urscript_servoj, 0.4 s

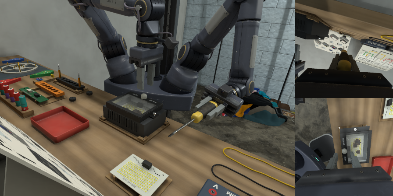R joints -19 50 44 80 -44 84 -1, 411 97 929, 0 0 -100, 95 -33 0, 39. L joints 24 25 -21 128 105 74 25, 466 292 895, 88 -47 -11, 44 87 -21, 29. Torso joints 404. Base. Camera 978 285 1163, -86 -27 -43, -32 94 5
servoj([-0.3306, 0.8766, 0.7730, 1.3887, -0.7610, 1.4603, -0.0114]) # right
rq_move(165) # right
servoj([0.4266, 0.4394, -0.3704, 2.2315, 1.8382, 1.2878, 0.4280]) # left
rq_move(188) # left
set_torso([0.404])
set_base([0.000, 0.000, 0.0000])

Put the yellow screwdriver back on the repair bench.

servoj([-0.3296, 0.8762, 0.7732, 1.3899, -0.7610, 1.4596, -0.0115]) # right
servoj([0.4248, 0.6551, -0.3612, 2.1973, 2.1643, 1.3658, 0.0476]) # left
rq_move(255) # left
set_base([0.000, 0.000, 0.0004])
